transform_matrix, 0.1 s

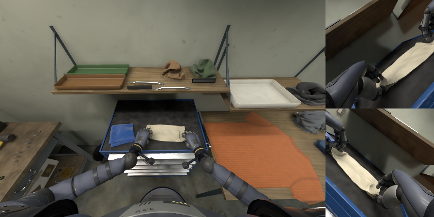R 450 -141 990, 54 17 -83, 79 24 56, 17, tips 16 32 125, 21 63 126, 4 64 126, -13 66 123, -29 65 110. L 469 89 989, 54 -16 -83, -79 24 -56, 17, tips 15 -32 125, 22 -65 126, 4 -63 126, -13 -64 122, -29 -66 110. Base. Head 0 49. Camera 128 0 1649, 66 0 -75, 0 -100 0
right matrix: -0.293 0.791 0.536 0.450 0.956 0.241 0.166 -0.141 0.002 0.562 -0.827 0.990; gripper: 0.017; thumb: 0.016 0.032 0.125; index: 0.021 0.063 0.126; middle: 0.004 0.064 0.126; ring: -0.013 0.066 0.123; little: -0.029 0.065 0.110
left matrix: -0.288 -0.793 0.537 0.469 -0.958 0.238 -0.163 0.089 0.001 -0.561 -0.828 0.989; gripper: 0.017; thumb: 0.015 -0.032 0.125; index: 0.022 -0.065 0.126; middle: 0.004 -0.063 0.126; ring: -0.013 -0.064 0.122; little: -0.029 -0.066 0.110
base: 0.000 0.000 0.000
head: 0.001 0.849

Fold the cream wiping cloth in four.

right matrix: -0.293 0.793 0.535 0.450 0.956 0.241 0.165 -0.141 0.002 0.560 -0.829 0.990; gripper: 0.034; thumb: 0.015 0.023 0.125; index: 0.022 0.070 0.126; middle: 0.004 0.070 0.126; ring: -0.012 0.070 0.121; little: -0.028 0.071 0.109
left gripper: 0.033; thumb: 0.015 -0.023 0.125; index: 0.021 -0.071 0.126; middle: 0.004 -0.071 0.126; ring: -0.012 -0.071 0.121; little: -0.028 -0.073 0.109
head: 0.001 0.848
